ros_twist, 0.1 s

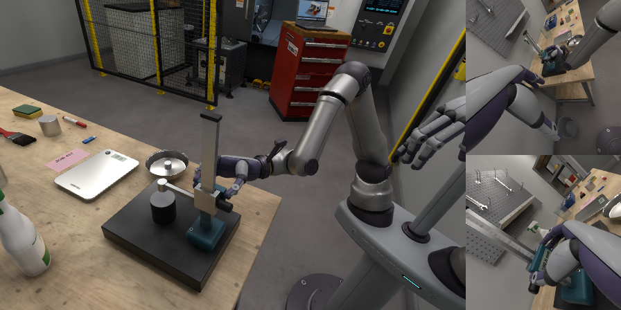R 645 -309 1103, 87 49 0, 49 -87 0, 64, tips 17 10 137, 26 90 138, 6 91 138, -15 91 134. L 318 -43 1257, 0 0 -100, -86 51 0, 106, tips 17 12 136, 28 -115 137, 5 -116 138, -18 -116 134. Camera 870 30 1496, -51 -63 -59, -82 57 9

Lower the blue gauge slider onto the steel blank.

right_twist: {linear: {x: 0.000, y: -0.002, z: -0.047}, angular: {x: 0.00, y: 0.00, z: 0.00}}
right_gripper: {position: 0.049}
right_thumb: {thumb_x: 0.000, thumb_y: 0.000, thumb_z: 0.000}
right_index: {index_x: 0.000, index_y: 0.000, index_z: 0.000}
right_middle: {middle_x: 0.000, middle_y: 0.000, middle_z: 0.000}
right_ring: {ring_x: 0.000, ring_y: 0.000, ring_z: 0.000}
left_twist: {linear: {x: 0.000, y: 0.000, z: 0.000}, angular: {x: 0.00, y: 0.00, z: 0.00}}
left_gripper: {position: 0.106}
left_thumb: {thumb_x: 0.000, thumb_y: 0.000, thumb_z: 0.000}
left_index: {index_x: 0.000, index_y: 0.000, index_z: 0.000}
left_middle: {middle_x: 0.000, middle_y: 0.000, middle_z: 0.000}
left_ring: {ring_x: 0.000, ring_y: 0.000, ring_z: 0.000}
